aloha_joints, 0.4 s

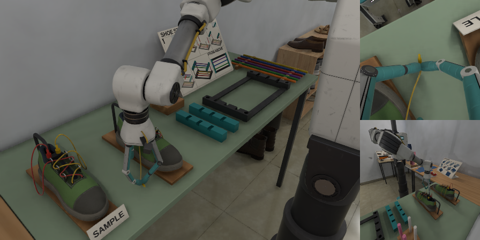R joints 85 9 -121 108 74 -61 75, 421 91 849, 0 0 -100, 86 51 0, 65, tips 0 -4 199, 5 3 199, -93 53 196. Torso joints 476. Camera -10 487 1419, 51 -67 -54, -80 -61 1
[1.492, 0.149, -2.118, 1.890, 1.284, -1.073, 1.302, 0.37, 0.000, -0.004, 0.199, 0.005, 0.003, 0.199, -0.093, 0.053, 0.196, 0.476]

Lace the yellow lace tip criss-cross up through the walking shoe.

[1.614, 0.189, -2.039, 1.983, 1.411, -1.132, 1.296, 0.37, 0.000, 0.003, 0.197, -0.002, -0.007, 0.195, -0.092, 0.053, 0.195, 0.474]
